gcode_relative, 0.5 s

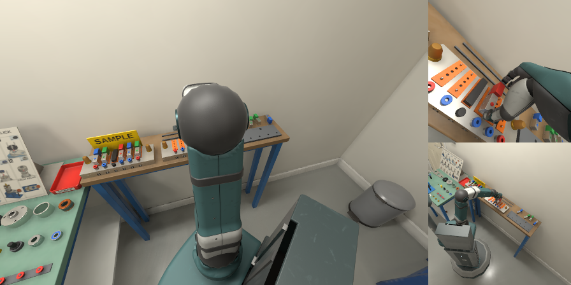R 428 -313 77, -4 -6 -100, 80 -59 0, 44, tips 15 7 124, 15 86 125, 6 45 63. Base. Head -53 44. Camera -10 107 600, 43 -57 -69, -80 -60 0

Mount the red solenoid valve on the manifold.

G91 G1 X0.2 Y0.0 Z-6.5 A0.1 B0.0 C0.3 S28.5
